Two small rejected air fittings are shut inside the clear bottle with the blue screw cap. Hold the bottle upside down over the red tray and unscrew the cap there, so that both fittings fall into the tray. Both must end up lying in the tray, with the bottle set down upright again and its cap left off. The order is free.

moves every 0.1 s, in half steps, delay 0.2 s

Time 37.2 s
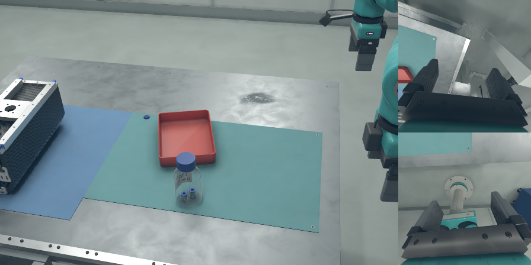C538 R595651523500600500509500600094 L570638397500600500491500400094

hold
R487504498500500503500 L490506510506506499500
R470512493501500506500 L476516525516514499500
R447524488504502508500 L458528543527522498500
R425530484503502512500 L441536558540532497500
R412536481504500515500 L431544568546536502500
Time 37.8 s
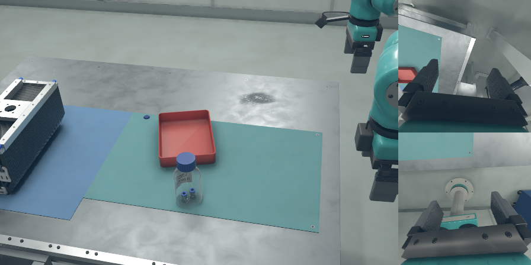C538 R591653522497600501509500600094 L567640401501600508484508402094

R410536480505500516500 L430544570550534507500
R408538479505502516500 L430546570552532511500
R410536480504500518492 L431544568552530517500
R412536481503500520500 L431540568552526524500
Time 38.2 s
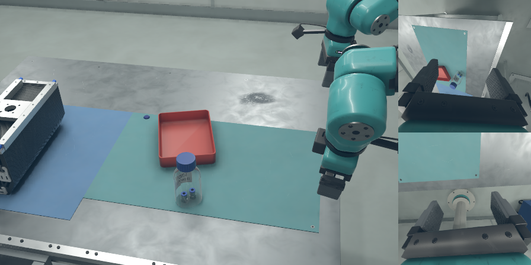C538 R572661518487599504510497599094 L552649416505591540460539417094

R412538481503500520487 L431540566551520528500
R410540480503498520500 L431540566552514531500
R408540479503498520491 L430540563551510536500
R410540480502498521500 L433536560547504540500
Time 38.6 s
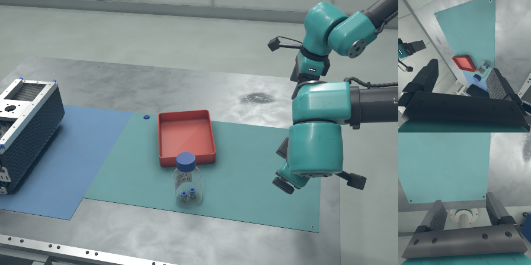C538 R553669514474596507510496599078 L537658430500571571438556445094

R410542480502496521492 L432536557545496544500
R412542481502494521500 L434534555541490546500
R413542482500494523492 L436532549536482545500
R413544482499494524500 L438530546531474546500
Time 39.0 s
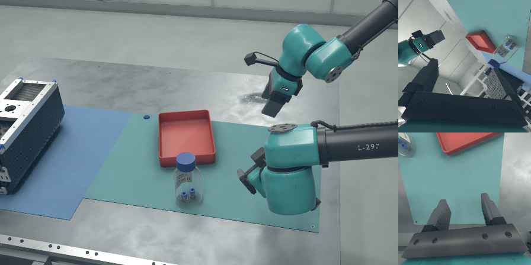C538 R533678509460592507508496600061 L522666444484540590421549464094

R413546482499492524491 L440530543525468546500
R414548481498490526500 L442532537519460544500
R418550483497488528500 L446532532513454540500
R428548486498486526500 L451528526503450532500
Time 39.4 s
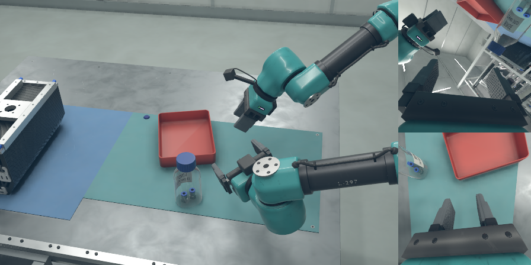C538 R514688505445584504504497600044 L509673454458511590415528456094

R440544487498486523500 L456528522498448526500
R456534492497488518500 L464524515493450520500
R466530495497492510500 L467526510486452512500
R478516499498496506500 L476518505485460506500
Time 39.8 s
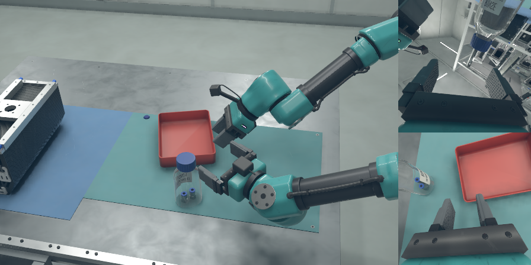C538 R500698502432573497495499600044 L499679459427496569431511428094

L486516502487472500500
L494510501491482498500
R500500500
L500500500
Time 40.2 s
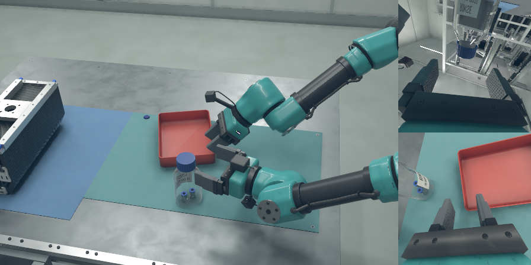C538 R496701502430571494492500600044 L494683460412500548452500412094

hold
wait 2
R495506496 L487506508500498500500
R490512493500500500503 L472510517500498500494
R483518490 L456516525
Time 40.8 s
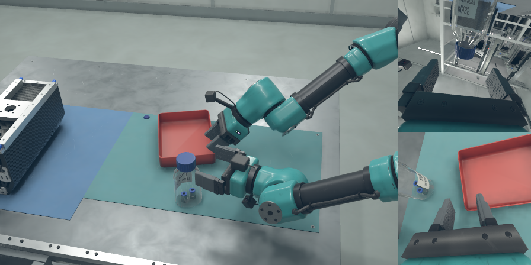C538 R496701502429571494492500600044 L494683460411500546454500411094

R477520490500500500492 L448514529500500500490
R476528492 L450512527
R475526494500500500490 L458506523500500500494
R478524493 L471502516
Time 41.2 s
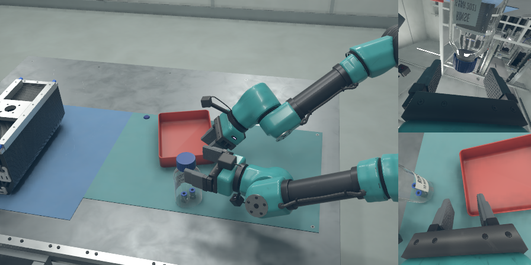C538 R493705500430571494492500600047 L485686465411500546454500411084

R479522494500500500497 L480500510500500500495
R482516497 L488500503
R487510498
R493504500
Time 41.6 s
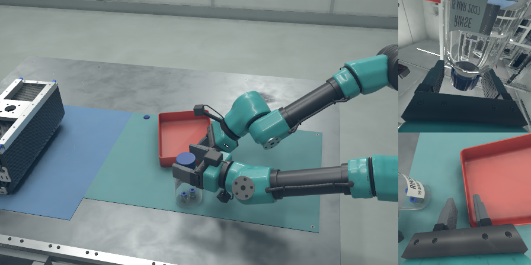C538 R488710499430571494492500600034 L479686469411500546454500411073

hold
hold
R500500500500500500466 L500498500500500500460
L500500500500500500460
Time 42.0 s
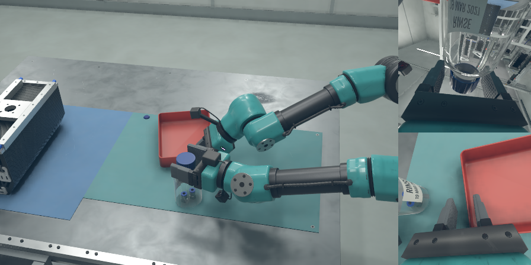C538 R486712498430571494492500600034 L478687469411500546454500411073

L500500500500500500460
L500500500500500500460
L500500500500500500460
L500500500500500500490
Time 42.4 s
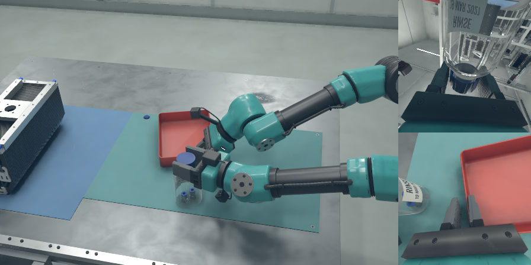C538 R486712499430571494492500600013 L478687469411500546454500411051

L500500500500500500490
L500500500500500500490
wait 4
R506500499
R516500499
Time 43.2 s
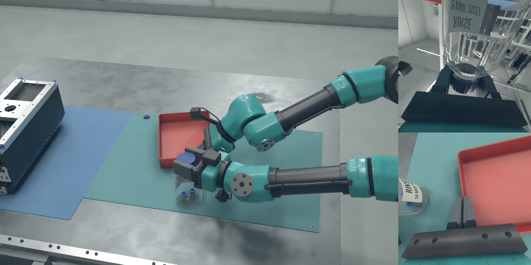C538 R486712499430571494492500600002 L478687469411500546454500411046

R527500498
R535500496
R541500496
R544500495
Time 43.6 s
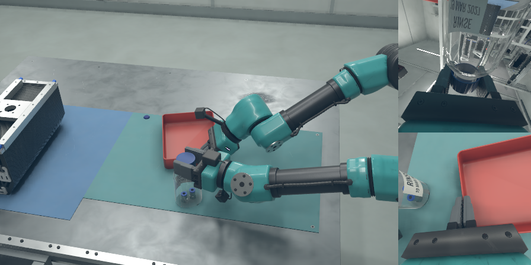C538 R491712498430571494492500600002 L478687469411500546454500411046

R546500495500500500500
R548500496
R551500498
R552500497
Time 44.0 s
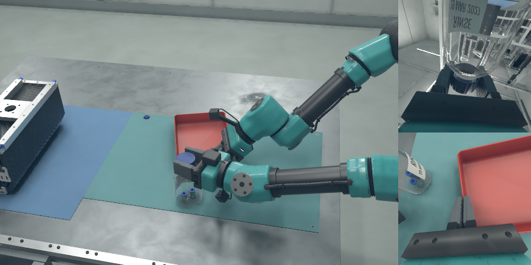C538 R500712497430571495492500600002 L478687469411500546454500411046

R554500495
R554500495
R549500494
R542500494
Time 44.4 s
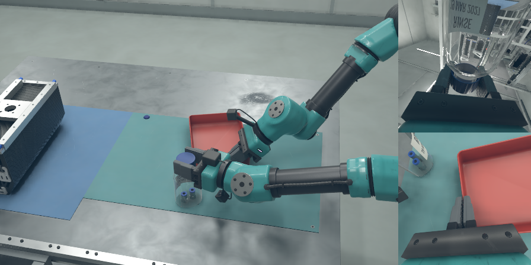C538 R512712496430571495492500600002 L478687469411500546454500411046

R532500497
R523500500500500500524
R513500500
hold
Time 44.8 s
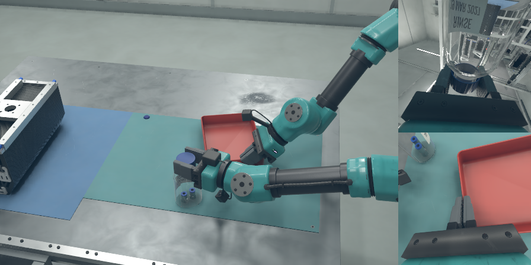C538 R520712495430571494492500600002 L478687469411500546454500411046

hold
hold
hold
hold
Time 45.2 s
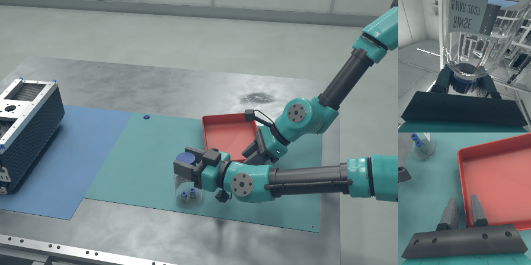C538 R521712494430571494492500600026 L478687469411500546454500411046

hold
R507484500500500493500
R516470502501500486500
R520462500502502484500 L501494498504500501500
R522464501501506486500 L503490500510502500500
R524462501498510486500 L504484501517506500500
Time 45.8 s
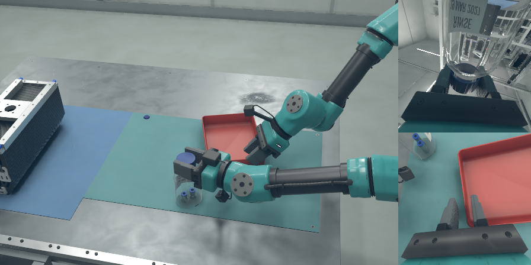C538 R523708495434575495492500600026 L478687469411500546454500411046

R525464506494522491500 L508476503530510500500
R526466509492534497540 L513470502544516501500
R527464518490540503540 L520468507560524497500
R529464522488540503540 L524470511569532492500
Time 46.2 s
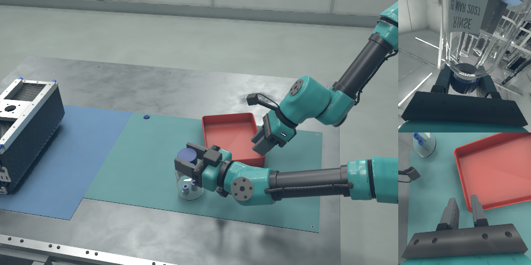C538 R528700496440580500504504600026 L479683469414491550449516415046

R531462528488540503540 L529474514575540486500
R536462529488540503540 L534480515577548480500
R539460532486538502532 L537486518576554472500
R536460532486536502500 L536486515572558467500
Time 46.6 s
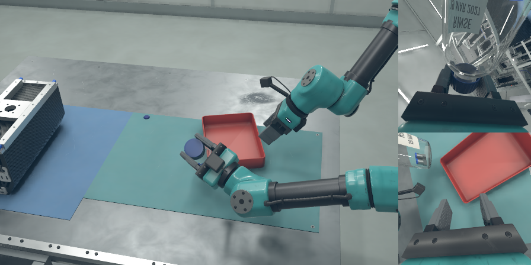C538 R535691501440579511534513593061 L485677472427468560435558451046

R536460535486538502500 L540490517566562459500
R538460536485538504500 L542494521558562453500
R538458536485538504500 L542494524546558452500
R535456536485538504500 L541496526536554455500
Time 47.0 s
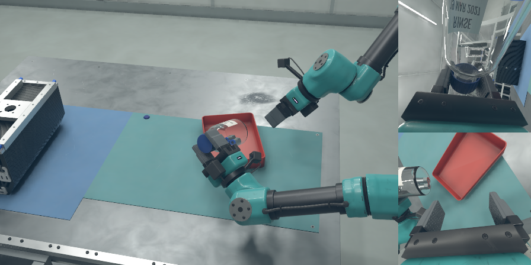C538 R543683508442579519558523578088 L494674476444453568449584517046

R535456536483538502500 L541498526523546460500
R532458537483538502500 L538504529508534466500
R529462534483538502500 L536508532492520471500
R529462534482538501500 L535514536475512474500
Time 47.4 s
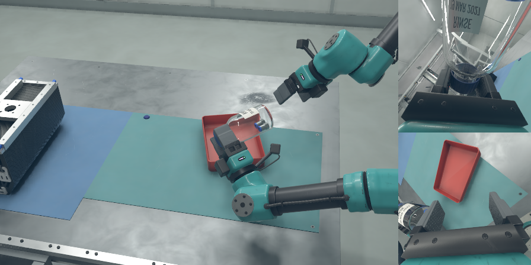C538 R551673516447581525577534555088 L503674481456452576489587549046

R526460532482538501500 L530518537460506470500
R523462530482536501500 L525524536449504464500
R517466528482536501500 L524524535445502464500
R512468524483534502500 L522524531445500464500
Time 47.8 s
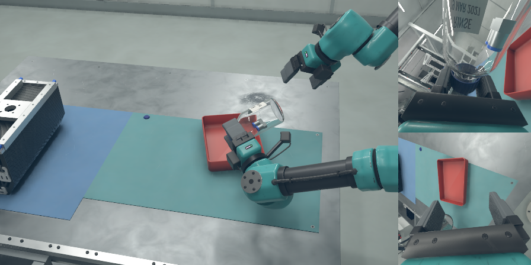C538 R557665524453584528588541525088 L510678488455480587512595529046

R508470519484532501500 L517524528451498466500
R505472516483532500500 L514522528457496468500
R502476514480532500500 L511522528464496471500
R499474512480534500500 L510518533472496474500
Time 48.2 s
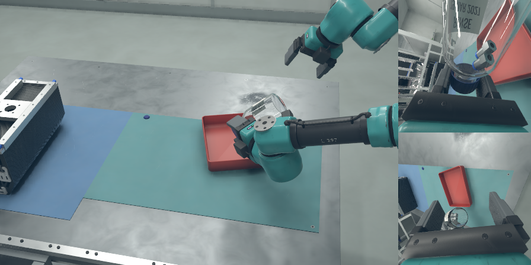C538 R560658529459587528590543497088 L514684495456526586537593491046

R492474507480534500500 L508516533487494478500
R488476503478536499500 L505512536507494478500
R482480501478536499500 L505514536528492473500
R475482496478534499500 L505512534541490466500
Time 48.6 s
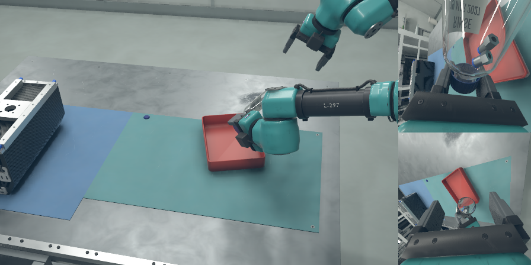C538 R559652531466591523585540467088 L516688502459546579553582479046

R470484493477534498500 L503508530550490460500
R467488488476534495500 L500508527554488458500
R462490484476532495500 L499510524554488458500
R456494479476532495500 L498508519554488458500
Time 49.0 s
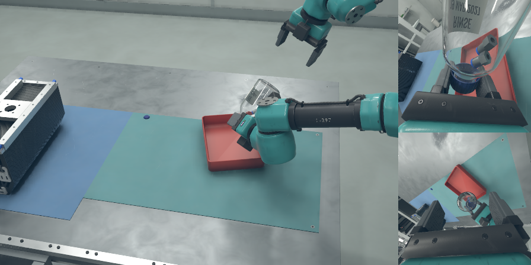C538 R553648530473595515573531439088 L517690509463531588574567508046

R452496477476532495500 L496508515549490462500
R447500470475532494500 L494510511542490467500
R446502469475530494500 L497510508531492476500
R440506467479526494500 L498512503520496483500
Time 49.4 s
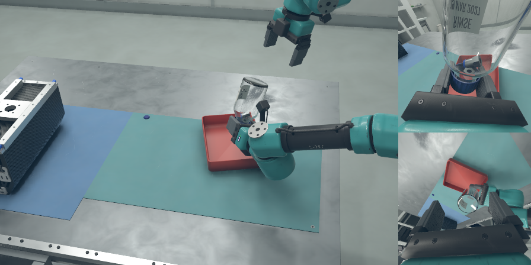C538 R543647525479598503556514419088 L516692513461508592588534535046

R441508468485518494500 L499510502512498491500
R448512469492508497500 L500506500505498496500
R456512475 L500500500
R467510480
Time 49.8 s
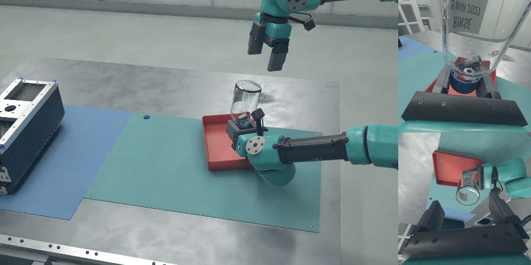C538 R531648518484598492542500409088 L516695514458500591589519541046

R480508487
hold
hold
hold
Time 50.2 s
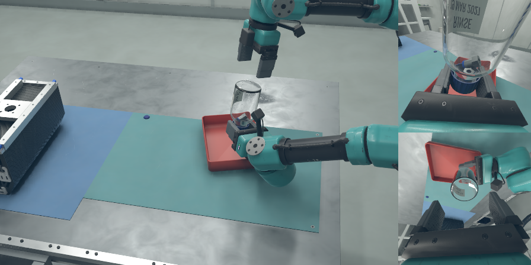C538 R525650514483598492542500409088 L516695514458500591589519541046

hold
R494516501
R490536500498502499500
R486556499497502498500
R484564498497502498500
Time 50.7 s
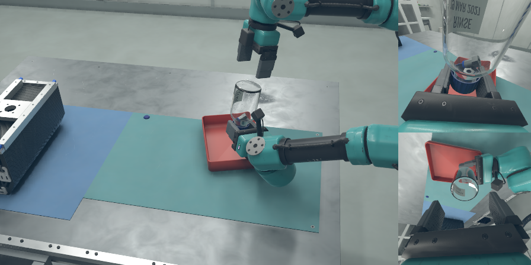C538 R525651514483598492542500409088 L516695514458500591589519541046

R487564498498502496500
R492552497
R496536499498502499500
R498522499
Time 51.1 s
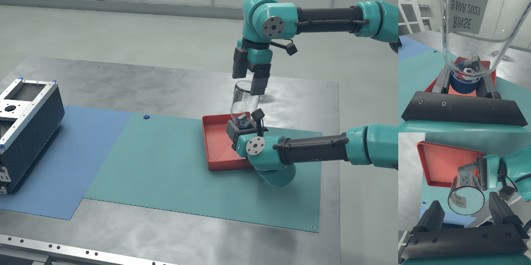C538 R522664514485598490541497409088 L516695514458500591589519541046

R498510499
hold
hold
R500500500500500500460
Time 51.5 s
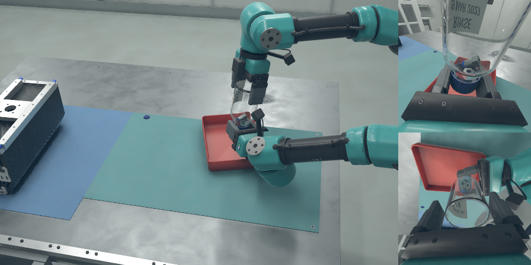C538 R521670514486598490540496408088 L516695514458500591589519541046

R500500500500500500460
R500500500500500500460
R499500502500502500460
R499500502500502500490
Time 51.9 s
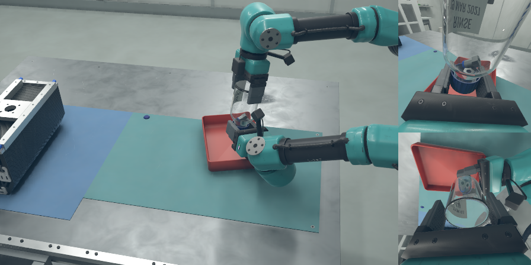C538 R521670513486599490540496408073 L516695514458501591589518541046

R499500502500500500490 L500498497503500502500
R499500502500500500490
hold
L501498498
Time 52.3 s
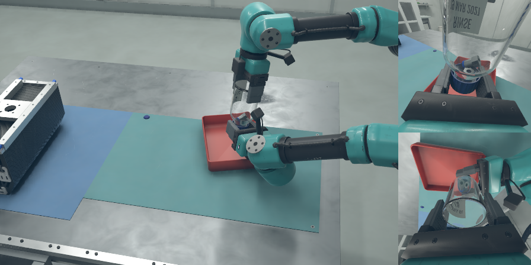C538 R521670513486598490540496408070 L516695514458502591589518541046

hold
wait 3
R500502503505472504500
R500502503508442506500
R502500501513416510500
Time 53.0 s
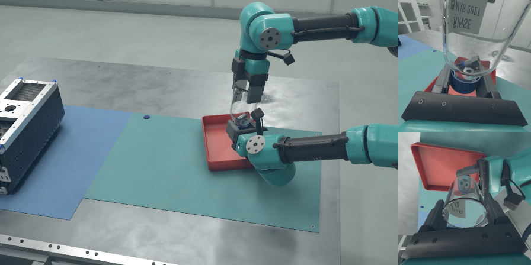C538 R521670513486598490542496409070 L515695514457501591589518542046

R500500500514398511500
R500500500517390510500
R499502502514394511500
R499500502514394511500
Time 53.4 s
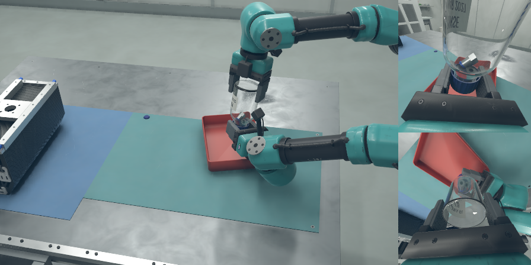C538 R521670513486599490588508453070 L515695514457501590589519542046

R499502502514396511500
R500502500514396511500
R500502500514394511500
R499502502514394511500
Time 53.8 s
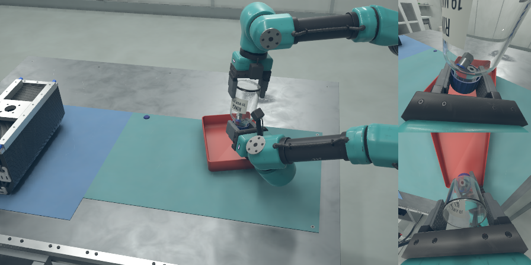C538 R521670513486599491594516530070 L516695514458501591589519541046

R499502502516396509500
R502502501516394509500
R502504501513396510500
R502504501514396508500
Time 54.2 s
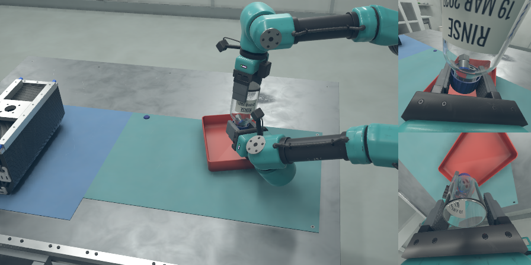C538 R521670513486599491542515590070 L516695514458501591589518542046

R500502500516396509500
R500502500516396509500
R502504501516396509500
R502504501516396509500
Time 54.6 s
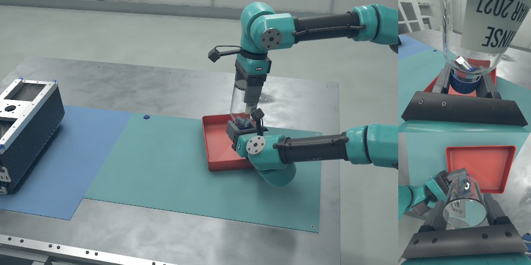C538 R521670513485598490465504593070 L516695514457501591589518542046

R502504501516394509500
R500504500517396508500
R502504501517396508500
R502504501516394509500
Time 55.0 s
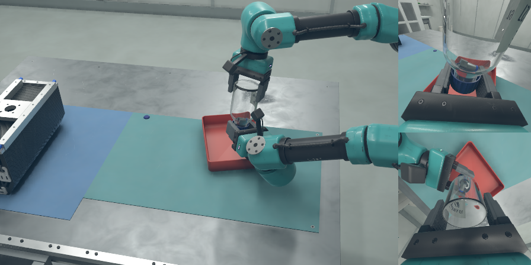C538 R521670513485598490409490541070 L516695514458501591589518542046

R502504501516394509500
R502504501517394508500
R502506501517396508500
R502506501517394510500
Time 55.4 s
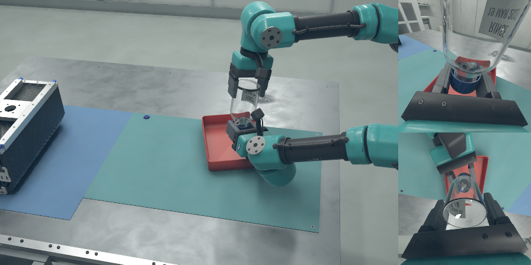C538 R521669513485598489409482463070 L516695514458501591589518542046

R502506501516398509500
R500504503514410508500
R499506502512430507514
R500504503508460503512
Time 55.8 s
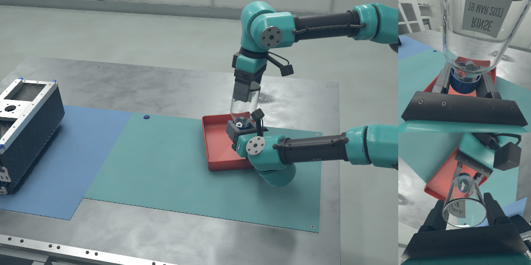C538 R521669513485598489463484409070 L516695514458501591589518542046

hold
R500500500503498500500
R500500497500504500500
R500500497497526498500
